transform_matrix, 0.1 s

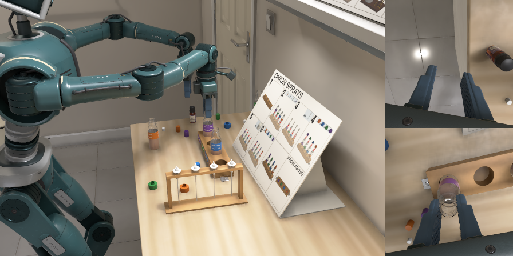R 563 26 970, 0 0 -100, 0 -100 0, 22. L 539 296 944, 0 0 -100, -30 -95 0, 34. Base. Camera 301 -1313 1575, 14 89 -44, 98 -17 -4
right matrix: 1.000 0.000 -0.001 0.563 0.000 -1.000 -0.001 0.026 -0.001 0.001 -1.000 0.970; gripper: 0.022
left matrix: 0.955 -0.298 0.001 0.539 -0.298 -0.955 0.002 0.296 0.000 -0.002 -1.000 0.944; gripper: 0.034
base: 0.000 0.000 0.000

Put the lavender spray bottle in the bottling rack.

right matrix: 1.000 0.000 0.000 0.564 0.000 -1.000 -0.002 0.025 0.000 0.002 -1.000 0.964; gripper: 0.000
left gripper: 0.033
